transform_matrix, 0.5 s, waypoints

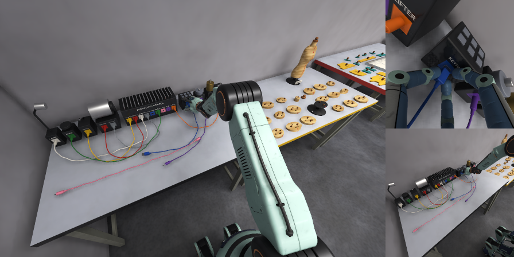R 775 -89 55, 87 6 -50, 23 -93 28, 17, tips 0 -25 143, 12 6 147, -11 -1 142. Base. Camera 46 181 681, 62 -24 -75, -37 -93 0
matrix: 0.445 0.228 0.866 0.775 0.354 -0.933 0.064 -0.089 0.823 0.278 -0.496 0.055; gripper: 0.017; thumb: 0.000 -0.025 0.143; index: 0.012 0.006 0.147; middle: -0.011 -0.001 0.142
base: 0.000 0.000 0.000

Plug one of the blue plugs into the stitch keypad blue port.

matrix: 0.421 0.222 0.880 0.778 0.365 -0.929 0.059 -0.087 0.830 0.296 -0.472 0.056; gripper: 0.002; thumb: 0.000 -0.021 0.142; index: 0.012 0.007 0.147; middle: -0.007 -0.004 0.141
